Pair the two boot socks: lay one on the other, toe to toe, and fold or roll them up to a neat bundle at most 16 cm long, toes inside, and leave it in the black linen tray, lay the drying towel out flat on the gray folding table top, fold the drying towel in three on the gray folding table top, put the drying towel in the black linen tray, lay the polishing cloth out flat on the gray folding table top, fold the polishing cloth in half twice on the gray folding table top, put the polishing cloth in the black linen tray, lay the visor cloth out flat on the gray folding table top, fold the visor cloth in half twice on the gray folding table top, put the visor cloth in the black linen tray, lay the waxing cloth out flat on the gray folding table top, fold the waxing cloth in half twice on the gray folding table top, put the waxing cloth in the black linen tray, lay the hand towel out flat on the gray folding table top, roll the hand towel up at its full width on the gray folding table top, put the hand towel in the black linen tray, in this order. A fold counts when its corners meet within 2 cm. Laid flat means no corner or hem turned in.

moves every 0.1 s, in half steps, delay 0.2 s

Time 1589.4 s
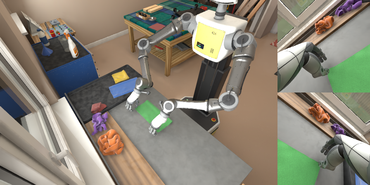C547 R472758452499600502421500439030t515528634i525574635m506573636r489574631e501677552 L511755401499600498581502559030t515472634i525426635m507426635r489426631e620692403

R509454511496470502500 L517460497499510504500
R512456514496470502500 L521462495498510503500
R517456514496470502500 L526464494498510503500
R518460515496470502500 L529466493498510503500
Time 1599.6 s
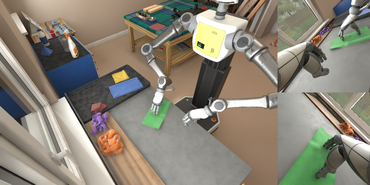C547 R523765453497600500448499415094t510495634i525607635m506605635r489607631e508692557 L569735400481598498598520503030t515472634i525426635m507426635r489426631e684663387

R517504507500524500500t500501500
R517504507500524500500m500500501
R517506507500524500500t500499500i500499500m500499500r500499500
R518504505500524500500t500505501i500496501m500497500r500496500
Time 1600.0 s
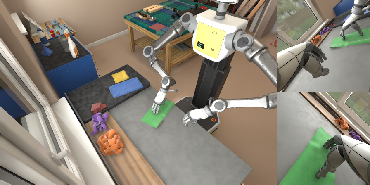C547 R526765453498600501434499425095t510495634i525607635m506607636r489607631e512697555 L569735400481598498598519503030t515472634i525426635m507426635r489426631e684663387

R517504507500524500500t500510502i500493501m500496500r500495500
R517504507500520500500t500514502i500493501m500495500
R516504509500514500500t500511501r500497500
R515506510t499506500
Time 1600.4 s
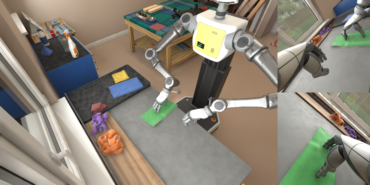C547 R529765454498600501422499437090t510498635i525603636m507606635r489604631e516702553 L569735400481598498598519503030t515472634i525426635m507426635r489426631e684663387

R515506510t499500499i500501500r500498500
R515504510499502502500t499497499r500498500
R515504510t499495499i500502499r500497500
R514504512t499495499
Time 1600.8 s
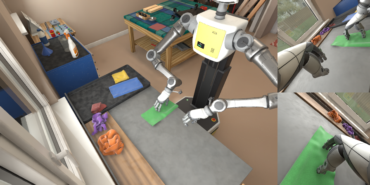C547 R532764455499600502419500442077t511507636i525599637m507602635r489601631e518704553 L569735400481598498598519503030t515472634i525426635m507426635r489426631e684663387

R512502511t499496499 L502498504
Rm500499500r500499500
R502504504r500498500
hold
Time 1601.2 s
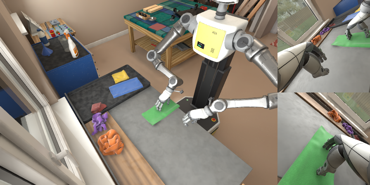C547 R534764457498600502418499442082t511503635i525601636m507602635r489598631e519705554 L569735400481598498598519503030t515472634i525426635m507426635r489426631e685663387

hold
Ri500499500m500499500
R502502504t499500500
R502492504t500511500i500493500m500496500
R502480504t501526499i499485500m500491499r500499500
R504468505495500507500t502539495i499477499m500487499r500498500
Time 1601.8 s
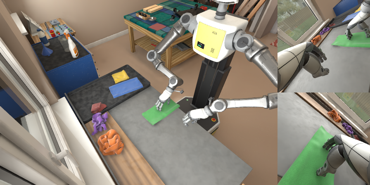C547 R535764457498600502418499442082t511502634i525600636m507601635r489596631e520706554 L569735400481598498598519503030t515472634i525426635m507426635r489426631e685663387

R509462509491500513500t502536492i499477497m500484498r500495500
R499504502501500498500t498491500i501503500m500500501r500498500
Rt496480503i501508501m500502501r500496500
Ri501508501m500501501r500495500
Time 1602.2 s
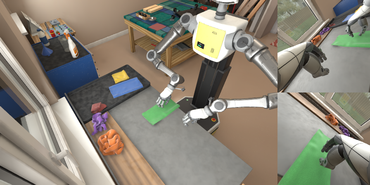C547 R536759458493600498419493442022t517541630i524575634m507585634r489593631e519705555 L569735400481598499598520503030t515472634i525426635m507426635r489426631e685663387

Rt499497500i500497500m500499500r500494500
Rt501518496i499488498m500495499r500494500
R502496504t500501500i500499500m500499500r500499500
R508488506498500503500i500501500m500496500r500497500
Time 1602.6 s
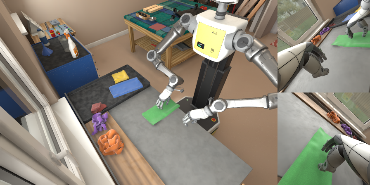C547 R535762457497600501418498442048t514520634i525582635m507588635r489587631e519706554 L569735400481598499598519503030t515472634i525426635m507426635r489426631e685663387

R513476509495498507500t498492502m500501501r500497500
R521468512492498511500t499496500m500496500e497498505
R527466517489498516500t500498500m500497500
R533472523485498521500t500499500
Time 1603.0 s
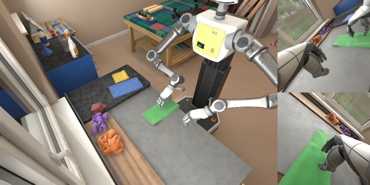C547 R536758458494600499419494442045t514521634i524581635m507585635r489584631e519706555 L569735400481598499598519503030t515472634i525426635m507426635r489426631e685663387

R535478530484498523500
R539484532483500525500e516520511
R541488532482500526500
R541492529482500526500
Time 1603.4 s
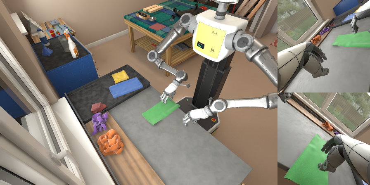C547 R542753462479597487422475442045t514520634i524581635m506582635r489583631e521708557 L569735400481598499598519503030t515472634i525426635m507426635r489426631e685663387

R541494529483500525500
R538498529483500525500
R535502530482500526500
R534510529482500526500e542534520
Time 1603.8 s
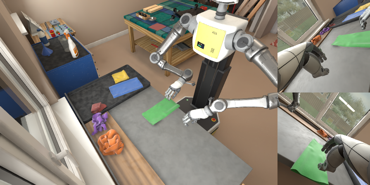C547 R550750468462589475429454447045t514520634i524581635m506582635r489583631e526713559 L569735400481598499598519503030t515472634i525426635m507426635r489426631e685663387

R535518527483500525500e553542530
R535526527483500525500e557542533
R535532527482500526500e559540531
R529538525482500526500e557536530
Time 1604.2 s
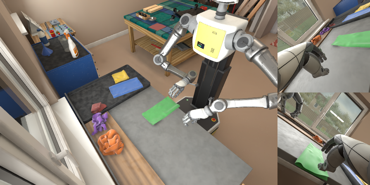C547 R556752473446576464439435455045t514520634i524581635m506582635r489583631e534720563 L569735400481598499598519503030t515472634i525426635m507426635r489426631e684663387

R524542522481500523500e555532526
R517544514483500520500e552526520
R511546508487500518500e550522516
R507542505491500513500e544518514
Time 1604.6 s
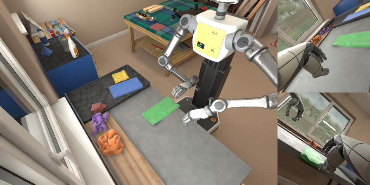C547 R561760477434560454452420465045t514520634i524581635m506582635r489583631e546728570 L569735400481598498598519503030t515472634i525426635m507426635r489426631e684663387

R504534505494498508500
R500518503
R500506503
hold
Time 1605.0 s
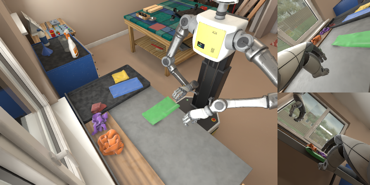C547 R562768477429550451460414470045t514520634i524581635m506582635r489583631e555731572 L569735400481598498598519503030t515472634i525426635m507426635r489426631e684663387

hold
R496502499
R490504498
R485504494
R481506492
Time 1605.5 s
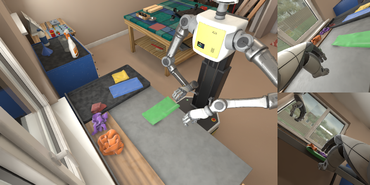C547 R562768477429551451459414469045t514520634i524581635m506582635r489583631e555732572 L569735400481598498598519503030t515472634i525426635m507426635r489426631e684663387

R481504489
R480500486
R479496485
R479496485
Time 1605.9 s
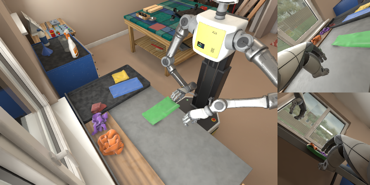C547 R558770475429551451459414470045t514520634i524581635m506582635r489583631e554731571 L569735400481598498598519503030t515472634i525426635m507426635r489426631e684663387

R482498490
R489498495
R494498498
hold
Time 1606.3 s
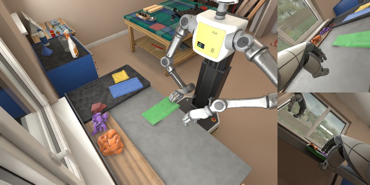C547 R554769471429551451459414470045t514520634i524581635m506582635r489583631e552730569 L569735400481598498598519503030t515472634i525426635m507426635r489426631e684663387

hold
R500498503
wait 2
R496498499
R492498497
hold
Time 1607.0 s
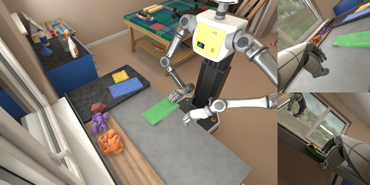C547 R553769471429551451459414469045t514520634i524581635m506582635r489583631e552730569 L569735400481598498598519503030t515472634i525426635m507426635r489426631e684663387

hold
hold
R499496504t500503500i500498500m500497500r500497500
R501494506t501504500i500496500m500495500r500495500
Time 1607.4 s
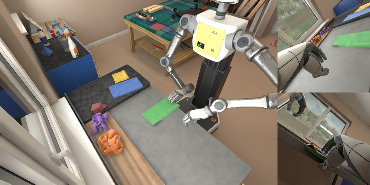C547 R552769470429551451459414469045t514520634i524581635m506582635r489583631e551730569 L569735400481598498598519503030t515472634i525426635m507426635r489426631e684663387

R504492505t501504500
R505492503t501504500i500496500m500496500r500495500
R505492503t501503500i500496500m500496500r500495500
R502492504t501503500i500496500m500496500r499495500
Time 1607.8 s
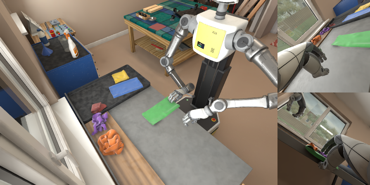C547 R552768471429551451459414469037t514524634i524577635m506577635r489578631e551730569 L569735400481598498598519503030t515472634i525426635m507426635r489426631e684663387

R502492504t501503500i500496500m500496500r499495500
R502492504t501503500i500496500m500496500r500495500
R504494505t501503500i500496500m500496500r500495500
R505494503t501504500i500496500m500496500r500495500
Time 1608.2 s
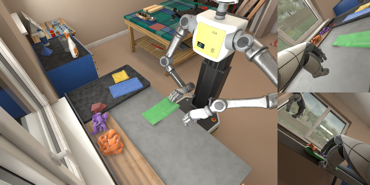C547 R553767471429551451459414469028t515527634i524572635m506572635r488572631e551730570 L569735400481598498598519503030t515472634i525426635m507426635r489426631e684663387

R505492503i500496500m500496500r500495500
R502492504t501504500i500496500m500496500r500495500
Rt501503500i500496500m500495500r500495500
R500498503t501504500i500496500m500495500r500495500
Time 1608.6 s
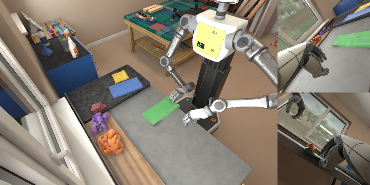C547 R554766471429551451459414469019t515531634i524567635m506567635r489565631e551730570 L569735400481598498598519503030t515472634i525426635m507426635r489426631e684663387

Rt501504500i500496500m500495500r500495500
Ri500496500m500495500r500495500
Rt501503500i500496500m500495500r500495500
Rt501503500i500496500m500495500r500495500
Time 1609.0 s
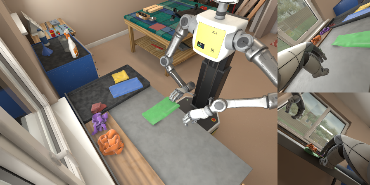C547 R554765471429551451459414469009t516536634i524563635m506561635r489559631e551730571 L569735400481598498598519503030t515472634i525426635m507426635r489426631e684663387

Rt501504500i500495500m500495500r500495500
Ri500495500m500495500r500496500
Rt501504501i500495500m500495500
Ri500494499
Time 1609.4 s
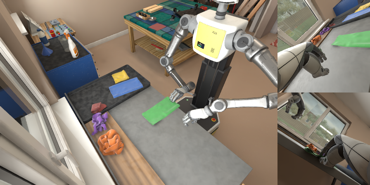C547 R554765471429551451459414469001t517540634i525558636m506555635r489553632e551730571 L569735400481598498598519503030t515472634i525426635m507426635r489426631e684663387

Rt501506500
Rt501505499i500497499
Rt501510497i499495498m500495498
Rt502515495i498492497m500494497
Rt502518494i497491497m499493497
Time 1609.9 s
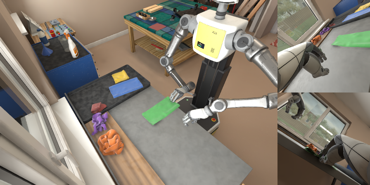C547 R554765471429551451459414469000t516539636i526555636m507554637r489552631e551730571 L569735400481598498598519503030t515472634i525426635m507426635r489426631e684663387

Rt502518494i497491497
Rt502518494
Rt502518494
Rt502518494
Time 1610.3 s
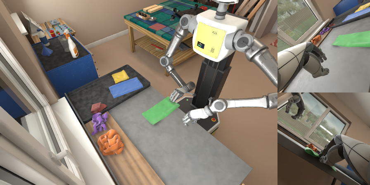C547 R554765471429551451459414469000t517540635i525554636m507554637r489552631e551730571 L569735400481598498598519503030t515472634i525426635m507426635r489426631e684663387

Rt502518494
Rt502518494
Rt502518494
Rt502518494
Rt502518494
R500496503t502518494
R500488503t502518494
R500478503502500497500t502518494e488494499
R499462502507500490500t502518494
R496452499510500485500t502518494m500494496
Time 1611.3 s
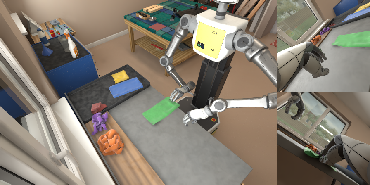C547 R554764472430551451459414469000t517540635i525553635m506553637r489551631e550730571 L569735400481598499598519503030t515472634i525426635m507426635r489426631e684663387

R489448495514502480500t502518494
R482450490516502477500t502518494e476488503
R478452487517500475500t502518494
R475456483517500475500t502518494
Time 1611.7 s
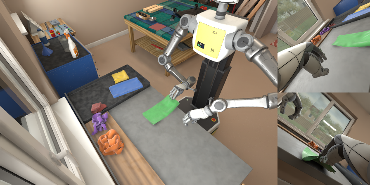C547 R552755471437564457448423462000t517540635i525554636m507554636r489551631e546728573 L569735400481598499598519503030t515472634i525426635m507426635r489426631e684663387

R473458479517500475500t502518494
R470462477517500475500t502518494e476488478
R467466477517500475500t502518494
R466472476517500475500t502518494
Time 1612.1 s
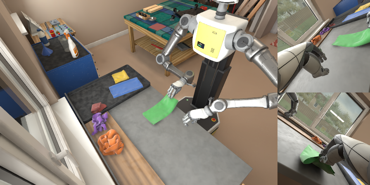C547 R548747467450580467436440452000t517540635i525554636m507554636r489551631e542725572 L569735400481598499598519503030t515472634i525426635m507426635r489426631e684663387

R464474475517500475500t502518494e476482468
R461476475517500475500t502518494
R461478475517500475500t502517494
R461480475517500475500t502517494
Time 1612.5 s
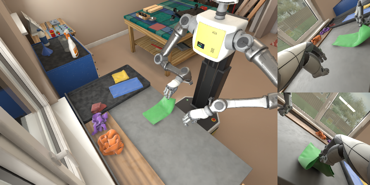C547 R541742461466591478427460446000t517540635i525554636m507554636r489551631e537722566 L569735400481598498598519503030t515472634i525426635m507426635r489426631e684663387

R460480474517500475500t502517494e474476457
R461484472517502475500t502517494
R460490470517502475500t502517494
R460496470517500475500t502517494
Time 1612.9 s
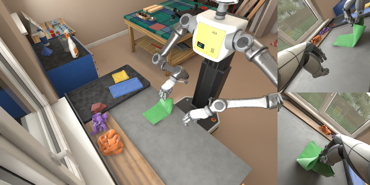C547 R533739456484598491421482441000t517540635i525554636m507554636r489551631e532718558 L569735400481598498598519503030t515472634i525426635m507426635r489426631e685663387

R457502470517500475500t502517495e478468458
R456506472516500477500t502517495
R456508472516500477500t502517494
R459512471516500477500t502517494
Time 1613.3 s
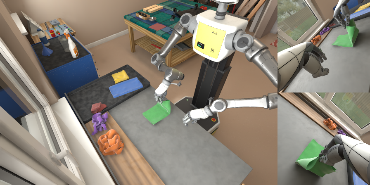C547 R526739449502600505420505441000t517540635i525554636m507554636r489551631e528712549 L569735400481598498598519503030t515472634i525426635m507426635r489426631e685663387

R459514471515500479500t502517494
R460516474512500479500t502517494
R463520476510500482500t502517494
R464526478510500485500t502517494
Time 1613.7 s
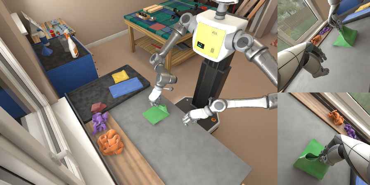C547 R518742443519597518422526443000t517540635i525554636m507554636r489551631e526706539 L569735400481598498598519503030t515472634i525426635m507426635r489426631e685663387

R466528479509502487500t502517495
R468532480509502487500t502517495
R468534480509500487500t502517494
R471534479509500487500t502517494
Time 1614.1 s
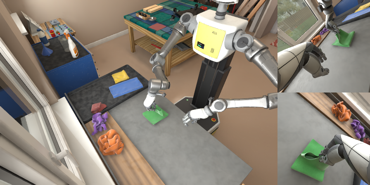C547 R511748438531592526426540446000t517540635i525554636m507554636r489551631e525700530 L569735400481598498598519503030t515472634i525426635m507426635r489426631e685663387

R469534481510500485500t502517494
R471534482509500487500t502517494
R479530485507500490500t502517494
R487522494505500493500t502517494
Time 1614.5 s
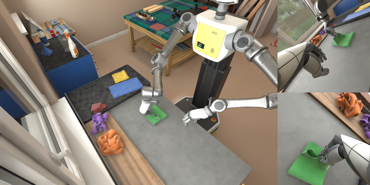C547 R505755434541585534432553450000t517541635i525554636m507554636r489551631e528692517 L569735400481598498598519503030t515472634i525426635m507426635r489426631e685663387

R493510500t502517494
R497500505t502517494
Rt502517494
Rt502517494
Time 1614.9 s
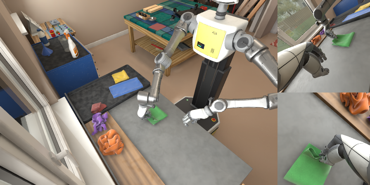C547 R502759431546581536435558452000t517541635i525554636m507554636r489551631e534683504 L569735400481598498598519503030t515472634i525426635m507426635r489426631e685663387

Rt502517495
Rt502517495
Rt502517494
R505496506t502517494
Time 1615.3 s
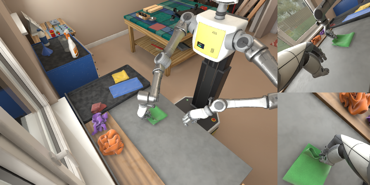C547 R502759432545582536434558451000t517540635i525554636m507554636r489551631e533683505 L569735400481598498598519503030t515472634i525426635m507426635r489426631e685663387

Rt502517494
Rt502517494
Rt502517494
Rt502517494
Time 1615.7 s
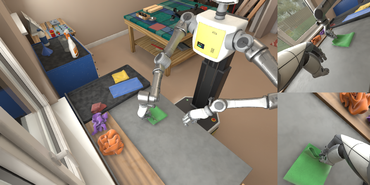C547 R502759432545582536434558451000t517541635i525554636m507554636r489551631e533684506 L569735400481598498598519503030t515472634i525426635m507426635r489426631e685663387

R502496504t502515495i498494497m499496497r500502500
R500492503499500502500t500504497i500504500m500506499r500509500
R499490502495500507500t499492499i500516500m500516500r500522502
R496490499493500510500t498487499i501519500m500520501r500517501
R494492498491500513500t498486500i500518499m500514500r500509499
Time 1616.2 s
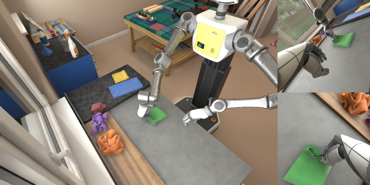C547 R502759431544582536434557451000t517540634i525554636m507556635r489557631e533684506 L569735400481598499598519503030t515472634i525426635m507426635r489426631e685663387

R494492498489500516500t499492500i500509499r500505498
R496494499487500518500r500504499
R497498500486500517500
R497500500486500517500e491522530
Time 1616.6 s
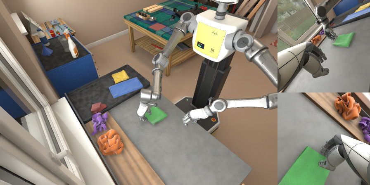C547 R500758430535589529428545447030t515527634i525574635m507573635r488572631e530689512 L569735400481598499598520503030t515472634i525426635m507426635r489426631e685663387

R497502500487500518500t500501500
R499502502487500518500
R500504500486500517500
R499506502486500517500
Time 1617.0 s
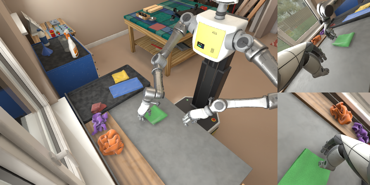C547 R499758429522595520423530443030t515527634i525574635m507573635r488574631e528695520 L569735400481598499598519503030t515472634i525426635m507426635r489426631e685663387

R498506503487500518500
R499506502487500518500
R500510503487500518500
R500510503487500515500
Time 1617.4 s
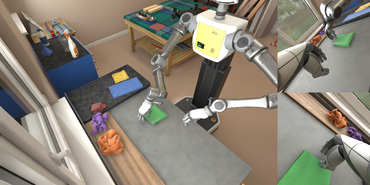C547 R498760428510599511420514441029t515528634i525574635m507573635r488574631e528700526 L569735400481598499598519503030t515472634i525426635m507426635r489426631e685663387

R500510503489500512500
R500506503494500508500
hold
hold
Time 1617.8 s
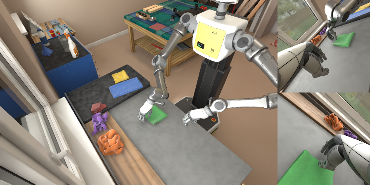C547 R497763427500600503420501440029t515528634i525574635m507573635r488574631e530705531 L569735400481598498598519503030t515472634i525426635m507426635r489426631e685663387

hold
hold
hold
R498496503
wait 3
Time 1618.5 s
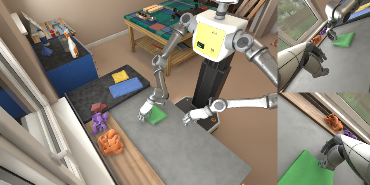C547 R497763428499600503420501441029t515528634i525574635m507573635r488574631e530705531 L569735400481598498598519503030t515472634i525426635m507426635r489426631e685663387

R500488503
R500478503
R499466502
R502460501e486486500
R505458506499498502500
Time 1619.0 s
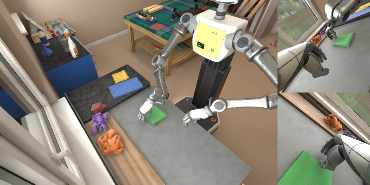C547 R497761428499600503420501441029t515528634i525574635m507573635r488574631e529705531 L569735400481598499598519503030t515472634i525426635m507426635r489426631e685663387

R509458511498496503500
R513460516497494505500
R515462520497494505500
R518464527498496503500
